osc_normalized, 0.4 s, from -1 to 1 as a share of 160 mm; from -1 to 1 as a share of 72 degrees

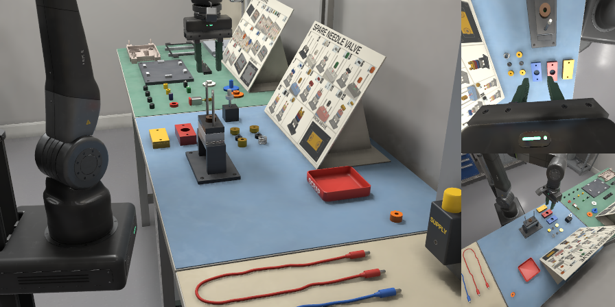R 364 237 210, 0 0 -100, -98 -20 0, 37. Base. Camera 363 -1150 598, 3 91 -41, 100 -4 -1

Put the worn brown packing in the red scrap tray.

[0.008, -0.445, 0.255, 0.003, -0.001, 0.000, 0.26, 0.000, 0.000, 0.000]
